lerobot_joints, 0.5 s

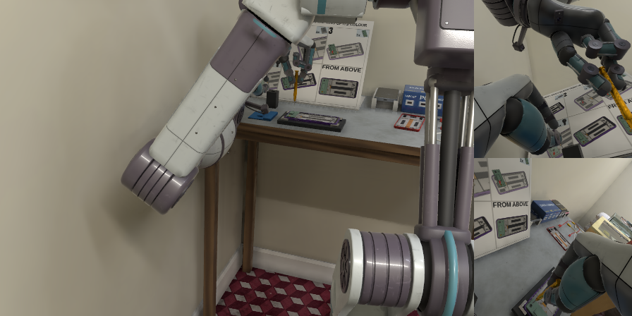R joints 116 -16 -106 70 -93 115 -16, 635 249 944, 0 -7 -100, 17 -98 7, 0, tips 22 45 154, 24 69 155, 9 56 79. L joints 15 34 1 108 23 10 24, 707 349 907, 88 -31 -36, -41 -10 -91, 0, tips 22 -45 154, 25 -71 155, 9 -55 93. Torso joints 461. Base. Camera -817 214 1254, 92 13 -37, 15 -99 3
{"right_j1.pos": 116.3, "right_j2.pos": -15.8, "right_j3.pos": -105.7, "right_j4.pos": 69.6, "right_j5.pos": -93.4, "right_j6.pos": 115.1, "right_j7.pos": -16.5, "right_grip.pos": 0, "right_thumb_x.pos": 22.3, "right_thumb_y.pos": 45.4, "right_thumb_z.pos": 153.5, "right_index_x.pos": 24.5, "right_index_y.pos": 68.8, "right_index_z.pos": 154.9, "right_middle_x.pos": 9.0, "right_middle_y.pos": 56.2, "right_middle_z.pos": 78.8, "left_j1.pos": 14.8, "left_j2.pos": 33.8, "left_j3.pos": 0.8, "left_j4.pos": 108.0, "left_j5.pos": 22.9, "left_j6.pos": 10.0, "left_j7.pos": 24.0, "left_grip.pos": 0, "left_thumb_x.pos": 22.0, "left_thumb_y.pos": -45.3, "left_thumb_z.pos": 153.7, "left_index_x.pos": 24.6, "left_index_y.pos": -70.9, "left_index_z.pos": 155.0, "left_middle_x.pos": 8.6, "left_middle_y.pos": -54.5, "left_middle_z.pos": 92.6, "t1.pos": 461.3, "forward.pos": 0.0, "left.pos": 0.0, "turn_left.pos": 0.0}

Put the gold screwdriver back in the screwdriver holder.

{"right_j1.pos": 113.7, "right_j2.pos": -8.4, "right_j3.pos": -101.2, "right_j4.pos": 86.8, "right_j5.pos": -116.8, "right_j6.pos": 110.8, "right_j7.pos": -42.1, "right_grip.pos": 0, "right_thumb_x.pos": 26.9, "right_thumb_y.pos": 64.8, "right_thumb_z.pos": 147.2, "right_index_x.pos": 27.4, "right_index_y.pos": 50.5, "right_index_z.pos": 147.8, "right_middle_x.pos": 9.0, "right_middle_y.pos": 56.2, "right_middle_z.pos": 78.7, "left_j1.pos": 14.8, "left_j2.pos": 33.8, "left_j3.pos": 0.8, "left_j4.pos": 108.0, "left_j5.pos": 22.9, "left_j6.pos": 10.0, "left_j7.pos": 24.0, "left_grip.pos": 0, "left_thumb_x.pos": 21.8, "left_thumb_y.pos": -45.4, "left_thumb_z.pos": 153.7, "left_index_x.pos": 24.4, "left_index_y.pos": -70.8, "left_index_z.pos": 155.6, "left_middle_x.pos": 8.6, "left_middle_y.pos": -55.1, "left_middle_z.pos": 92.7, "t1.pos": 461.6, "forward.pos": 0.0, "left.pos": 0.1, "turn_left.pos": 0.0}
